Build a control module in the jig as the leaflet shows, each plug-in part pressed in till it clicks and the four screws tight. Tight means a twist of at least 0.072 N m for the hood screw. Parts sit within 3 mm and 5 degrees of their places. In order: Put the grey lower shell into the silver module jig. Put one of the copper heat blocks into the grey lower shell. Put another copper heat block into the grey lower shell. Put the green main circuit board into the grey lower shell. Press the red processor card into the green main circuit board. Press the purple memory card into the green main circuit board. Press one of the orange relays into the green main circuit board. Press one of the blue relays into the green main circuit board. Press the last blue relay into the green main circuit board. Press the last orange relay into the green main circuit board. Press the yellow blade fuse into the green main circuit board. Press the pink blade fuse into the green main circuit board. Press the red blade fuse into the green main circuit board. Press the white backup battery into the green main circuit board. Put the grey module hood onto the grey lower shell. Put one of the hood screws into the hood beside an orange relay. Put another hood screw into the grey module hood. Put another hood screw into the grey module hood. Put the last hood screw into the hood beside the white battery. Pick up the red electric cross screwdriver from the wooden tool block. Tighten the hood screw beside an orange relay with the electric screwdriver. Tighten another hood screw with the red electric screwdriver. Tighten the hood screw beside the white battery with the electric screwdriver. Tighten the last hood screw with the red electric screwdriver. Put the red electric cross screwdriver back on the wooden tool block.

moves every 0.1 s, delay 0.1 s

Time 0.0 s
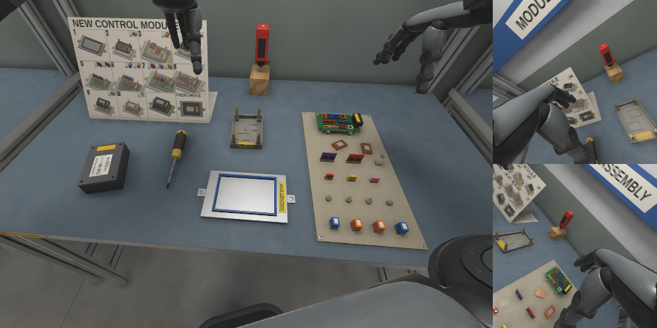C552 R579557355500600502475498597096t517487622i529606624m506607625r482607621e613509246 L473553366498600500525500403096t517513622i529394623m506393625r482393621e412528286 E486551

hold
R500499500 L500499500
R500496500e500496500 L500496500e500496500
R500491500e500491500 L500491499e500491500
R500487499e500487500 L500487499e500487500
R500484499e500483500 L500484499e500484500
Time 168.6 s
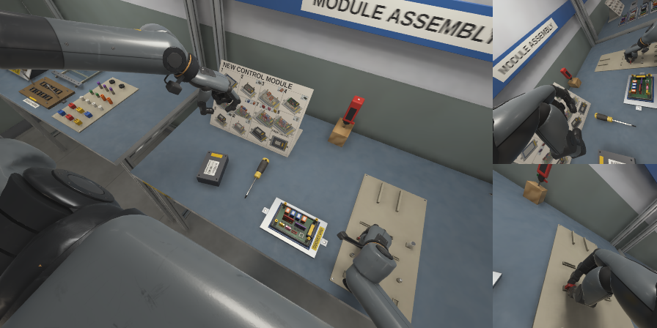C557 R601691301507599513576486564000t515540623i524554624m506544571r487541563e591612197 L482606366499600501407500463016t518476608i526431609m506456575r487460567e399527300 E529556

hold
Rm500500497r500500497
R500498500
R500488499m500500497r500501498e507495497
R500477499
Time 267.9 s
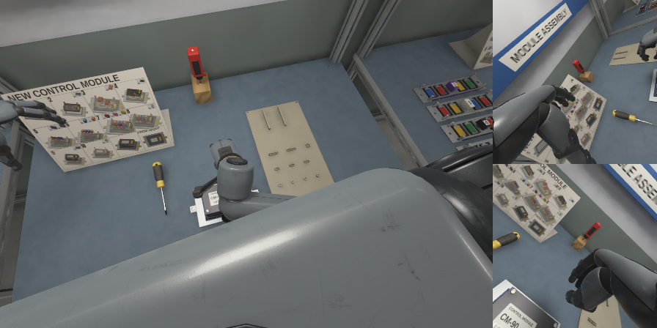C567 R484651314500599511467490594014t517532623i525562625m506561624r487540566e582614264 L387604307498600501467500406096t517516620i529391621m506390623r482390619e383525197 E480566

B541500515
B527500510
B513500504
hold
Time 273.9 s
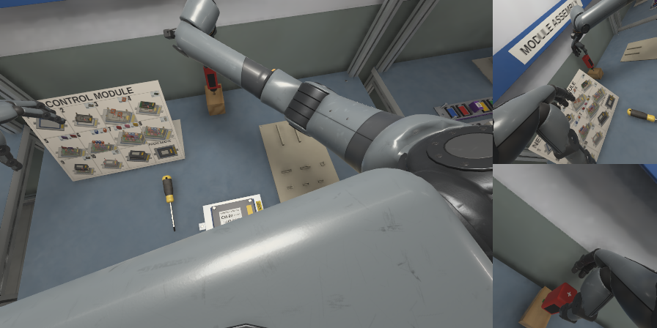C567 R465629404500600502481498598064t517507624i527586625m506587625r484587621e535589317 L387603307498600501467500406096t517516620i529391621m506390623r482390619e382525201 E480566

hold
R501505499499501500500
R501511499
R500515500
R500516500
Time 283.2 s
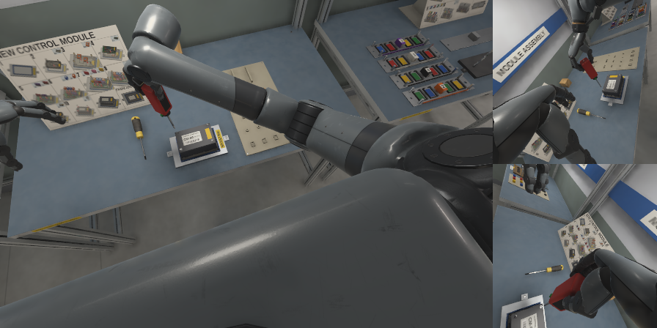C567 R435620355501600501410500544036t517520623i526572625m506572624r485569621e535595312 L387604307498600501467500406096t517516620i529391621m506390623r482390619e382525201 E480566

hold
hold
hold
hold
R501504500499499500500
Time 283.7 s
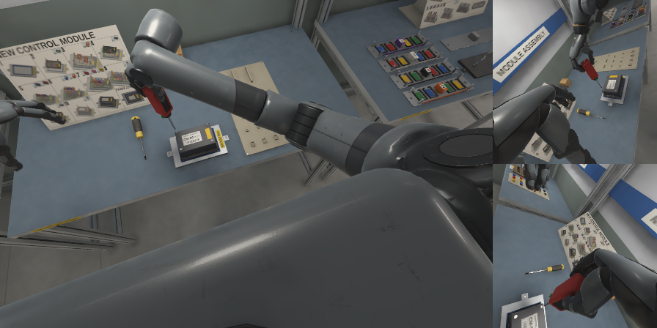C567 R435621355501600501410500544036t517520623i526572625m506572624r485569621e535596312 L387604307498600501467500406096t517516620i529391621m506390623r482390619e382525201 E480566

R501509500
R501509500
R500505499
R500504499
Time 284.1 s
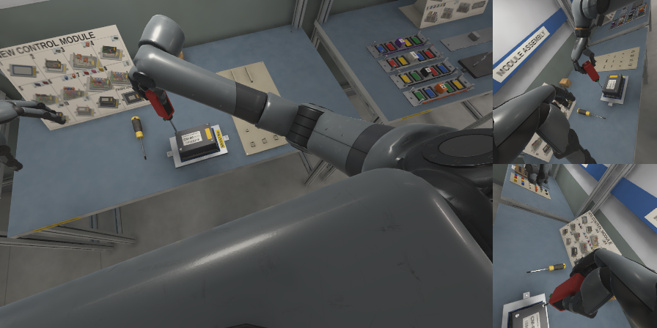C567 R435625355501600500410501543036t517520623i526572625m506572624r485569621e536596311 L387604307498600501467500406096t517516620i529391621m506390623r482390619e382525201 E480566

R500505500
R500506500
R501507500
R501508500
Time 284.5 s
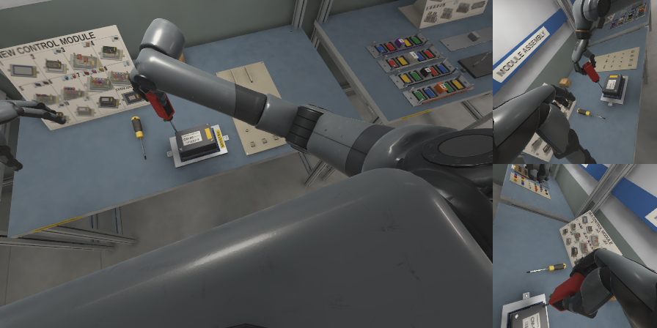C567 R435626356500600500410500543036t517520623i526572625m506572624r485569621e535597311 L387603307498600501467500406096t517516620i529391621m506390623r482390619e382525201 E480566

R501508501
hold
hold
hold
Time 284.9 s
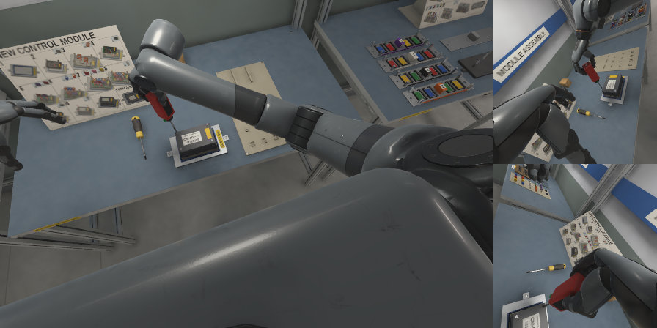C567 R434626356500600501410500543036t517520623i526572625m506572624r485569621e535597311 L387603307498600501467500406096t517516620i529391621m506390623r482390619e381525201 E480566

hold
hold
hold
hold
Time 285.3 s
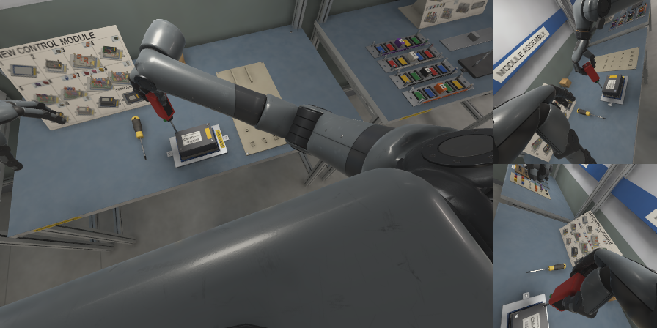C567 R434626356500600500410500543036t517520623i526572625m506572624r485569621e535597311 L387603307498600501467500406096t517516620i529391621m506390623r482390619e382525201 E480566

hold
hold
R502507501
hold
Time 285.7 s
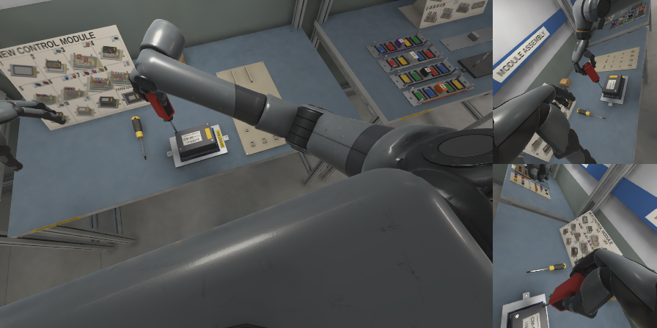C567 R435626356500600500410500543036t517520623i526572625m506572624r485569621e535597311 L387603307498600501467500406096t517516620i529391621m506390623r482390619e382525201 E480566

hold
R501507500
hold
hold
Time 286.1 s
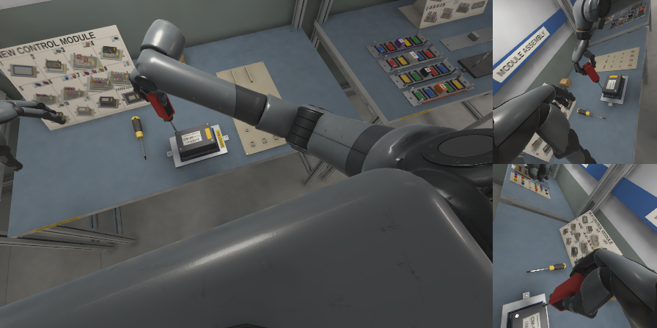C567 R435627356500600500410500543036t517520623i526572625m506572624r485569621e535597311 L387603307498600501467500406096t517516620i529391621m506390623r482390619e382525201 E480566

R501507500
hold
R501507500e503500501
hold
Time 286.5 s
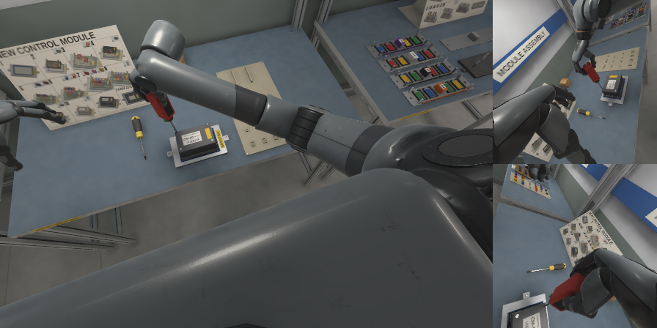C567 R435627356500600500410500543036t517520623i526572625m506572624r485569621e535597311 L387603307498600501467500406096t517516620i529391621m506390623r482390619e382525201 E480566

hold
hold
hold
hold
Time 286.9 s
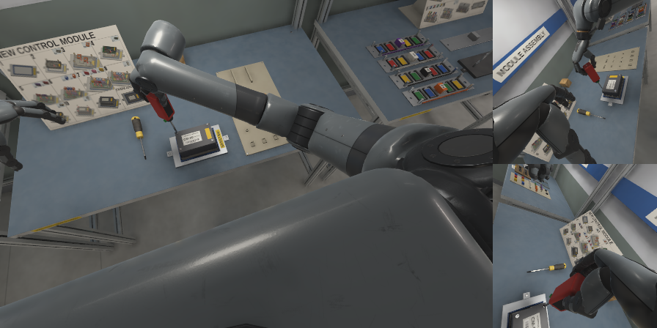C567 R435627355500600500410500543036t517520623i526572625m506572624r485569621e536596312 L387603307498600501467500406096t517516620i529391621m506390623r482390619e382525201 E480566

Rt502537487m500488496r500495499
hold
hold
hold
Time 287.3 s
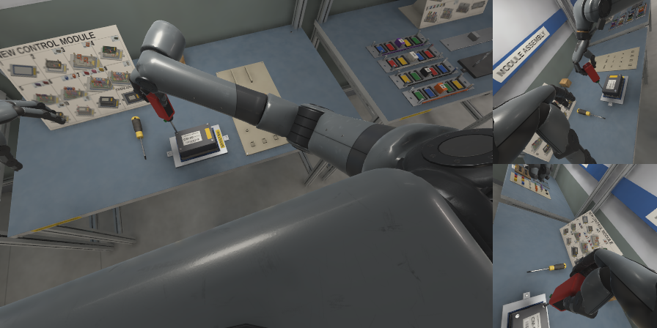C567 R435627355500600500410500543036t516520623i526572625m506572624r485569621e536596312 L387603307498600501467500406096t517516620i529391621m506390623r482390619e382525201 E480566

hold
hold
R501507500
hold
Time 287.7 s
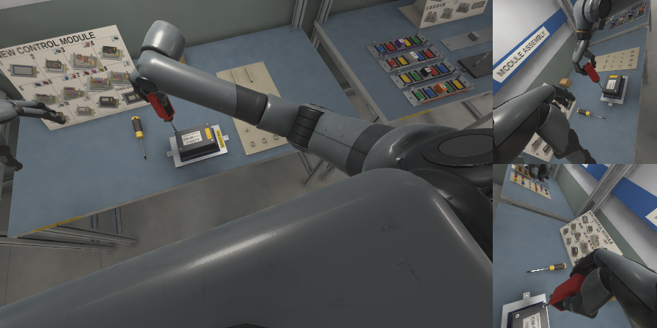C567 R435627355500600500410500543036t516520623i526572625m506572624r485569621e536597311 L387603307498600501467500406096t517516620i529391621m506390623r482390619e382525201 E480566

hold
R501507501t505536488m500487496r500494498
hold
hold
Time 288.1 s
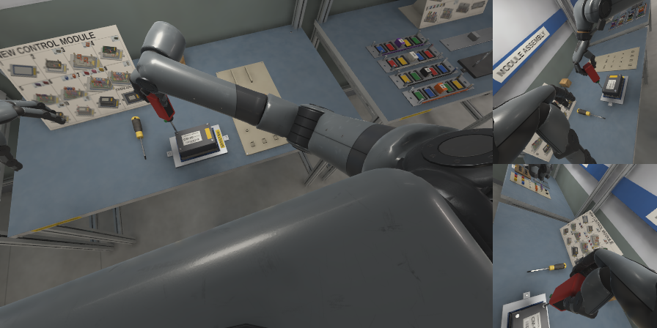C567 R435627356500600500410500543036t516520623i526572625m506572624r485569621e536597311 L387603307498600501467500406096t517516620i529391621m506390623r482390619e382525201 E480566

hold
hold
hold
hold
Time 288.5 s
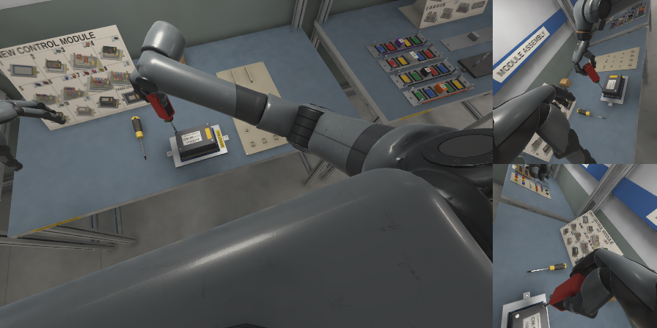C567 R435627356500600500409500542036t516520623i526571625m506572624r485570621e536596312 L387603307498600501467500406096t517516620i529391621m506390623r482390619e382525201 E480566

Ri499481495r500495499
Rt508537488i499482495
hold
Rt513538488i499485496r500493498
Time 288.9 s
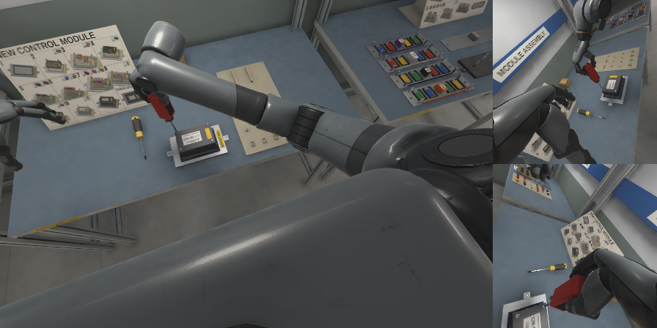C567 R435627355500600501409500541035t510519623i525569624m506573624r485572621e536596312 L387603307498600501467500406096t517516620i529391621m506390623r482390619e382525201 E480566

Rt516539488i499486496r500493498
hold
R501506501t518539487r500493498
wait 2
Rt519540487r499494499
hold
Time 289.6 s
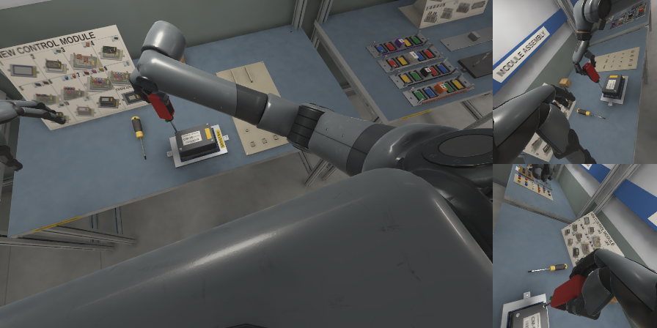C567 R434627355500600501408500540036t510518623i525568624m506573624r485572621e536596312 L387603307498600501467500406096t517516620i529391621m506390623r482390619e382525201 E480566

hold
R501504501500496499500t520540486r499494499
R502502500500490499500r499494499
R502500500499488500500r499494499
R501499499499488500500i499483495r499495499
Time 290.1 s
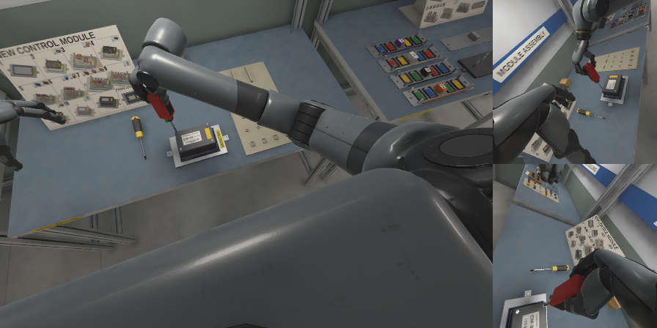C567 R435627355501600501405501531036t515519623i526570625m506573624r485571621e536595313 L387603307498600501467500406096t517516620i529391621m506390623r482390619e382525201 E480566

R501498499500490500500t513538486i499481494r499495499
R501497498500492500500
R501497498500494500500t508537487i498479494r499496499
R501496499500495500500
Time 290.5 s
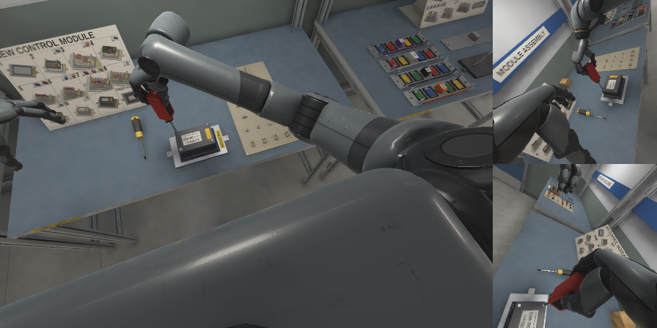C567 R436627355501600500401501513036t522520623i526572625m506572624r486567620e537593315 L387603307498600501467500406096t517516620i529391621m506390623r482390619e382525200 E480566

R501496499500496500500t504537487r499497499
R501495500500497500500
R501494499
R501494499t501536487i498478494r499499500
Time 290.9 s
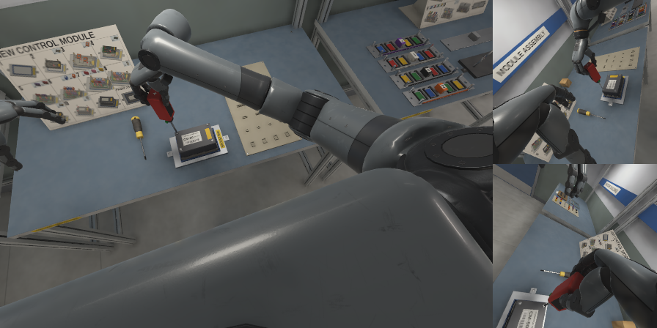C567 R436627355500600500400500505035t524520624i526573625m506571624r486566620e537592315 L387603307498600501467500406096t517516620i529391621m506390623r482390619e382525200 E480566

hold
hold
Rt500536488r499498500
R500500500500499500500
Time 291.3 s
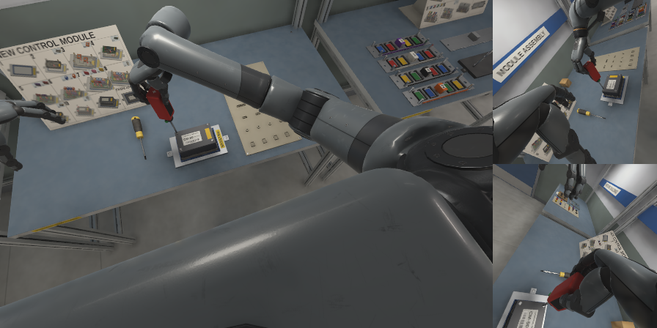C567 R436625355500600500400500505035t523520624i526573625m506571624r486566620e537591316 L387603307498600501467500406096t517516620i529391621m506390623r482390619e382525201 E480566

Rt499536488r499498500
hold
Rt500537487r500497499
hold
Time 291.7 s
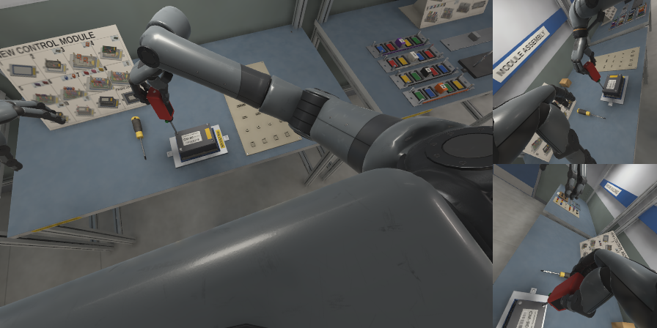C567 R436626355501600500400501505035t521520624i526573625m506571624r486567621e537591316 L387604307498600501467500406096t517516620i529391621m506390623r482390619e382525200 E480566

R500498499
hold
hold
R501499499
Rt500537487i499479494r500496499
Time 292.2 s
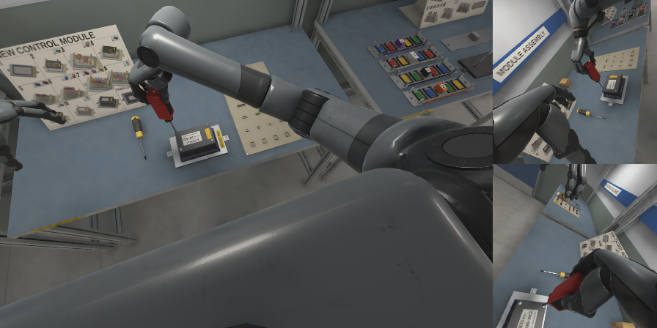C567 R436625355501600500400501505036t520520624i526572625m506572624r486567621e537591316 L387604307498600501467500406096t517516620i529391621m506390623r482390619e382525201 E480566

hold
R500495500
R500488500
R502486494500503500500
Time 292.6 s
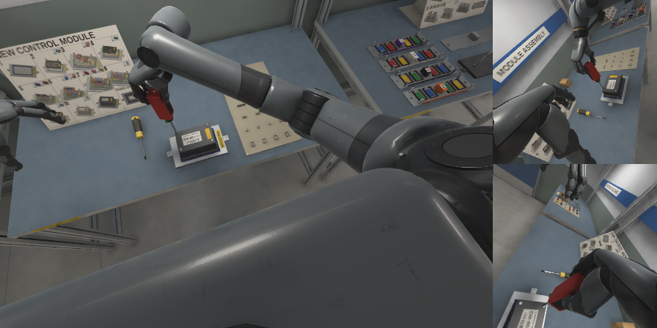C567 R436625354501600500400501505036t518520624i526572625m506572625r486568621e537591316 L387603307498600501467500406096t517516620i529391621m506390623r482390619e382525201 E480566

R505490485500508500500
R507495477501513500500
R509497473501515500500
R509499473501515500500
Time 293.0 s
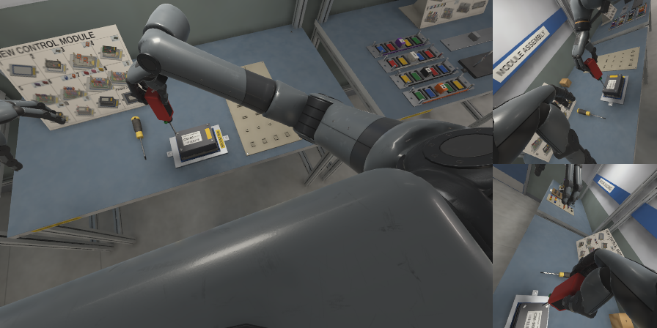C567 R437621350501600500401500513036t518520624i526572625m506572625r486568621e540594314 L387604307498600501467500406096t517516620i529391621m506390623r482390619e382525200 E480566

R508501474501514500500
R505503481500511500500
R502506490500506499500
R501506496
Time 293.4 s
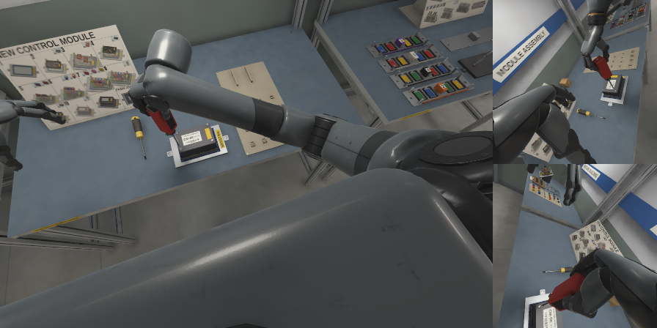C567 R441621339500600502406500534036t518520624i526572625m506572625r486568621e544601308 L387603307498600501467500406096t517516620i529391621m506390623r482390619e382525201 E480566

hold
hold
hold
R500500500501502501500
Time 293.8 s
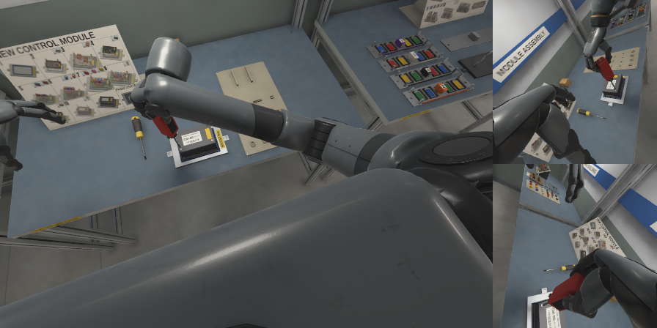C567 R441623338501600502407501538036t518520624i526572625m506572625r486568621e545602307 L387604307498600501467500406096t517516620i529391621m506390623r482390619e382525201 E480566

R500501500501504501500
R500502499501503501500t501536488i499479494m500486495r500495499
R501503499
R501505499
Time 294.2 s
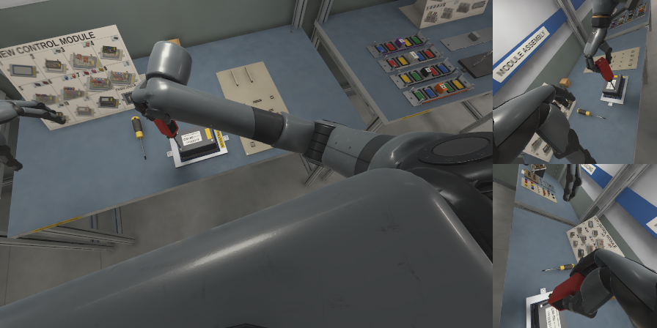C567 R441624338500600503409499541036t518520624i526572625m506572625r486568621e545603306 L387603307498600501467500406096t517516620i529391621m506390623r482390619e382525201 E480566

R501505500
R501505500
R501507500i499481495r500494498
hold
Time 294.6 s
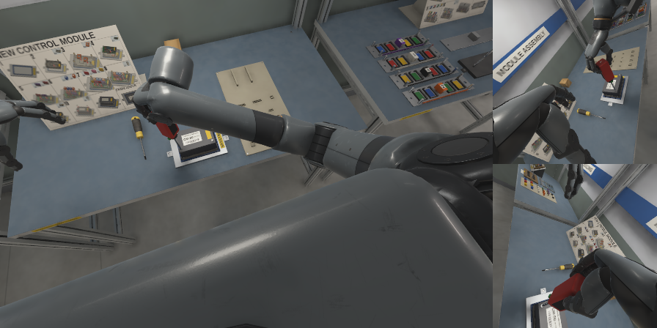C567 R441626338499600503409498541036t516520624i526571625m506572624r485569621e545604305 L387603307498600501467500406096t517516620i529391621m506390623r482390619e382525201 E480566

R500508501
R500508501t504537488i499481495r500495499
hold
hold
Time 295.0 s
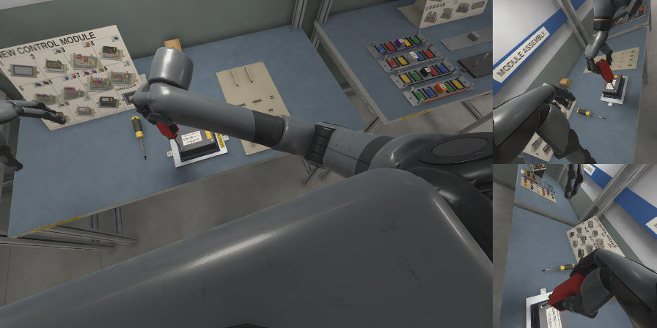C567 R441626338499600504409498541036t516520624i526571625m506572624r485569621e545604306 L387603307498600501467500406096t517516620i529391621m506390623r482390619e381525201 E480566

hold
hold
hold
hold
